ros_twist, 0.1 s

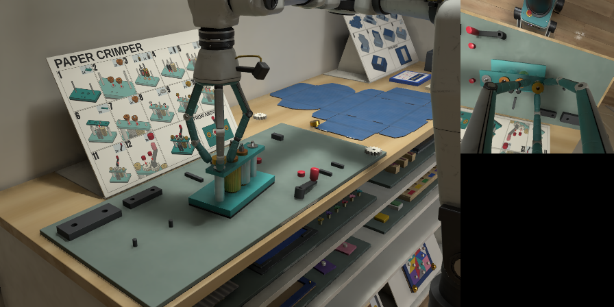R 437 107 110, -2 2 -100, 21 98 2, 33, tips 0 -23 199, 21 11 199, -19 11 199. Base. Camera -152 692 485, 63 -66 -40, -72 -69 -1

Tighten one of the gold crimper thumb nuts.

twist: {linear: {x: 0.000, y: 0.000, z: 0.000}, angular: {x: 0.00, y: 0.00, z: 0.00}}
gripper: {position: 0.033}
thumb: {thumb_x: 0.000, thumb_y: 0.000, thumb_z: 0.000}
index: {index_x: 0.000, index_y: 0.000, index_z: 0.000}
middle: {middle_x: 0.000, middle_y: 0.000, middle_z: 0.000}
cmd_vel: {linear: {x: 0.000, y: 0.000}, angular: {z: 0.00}}
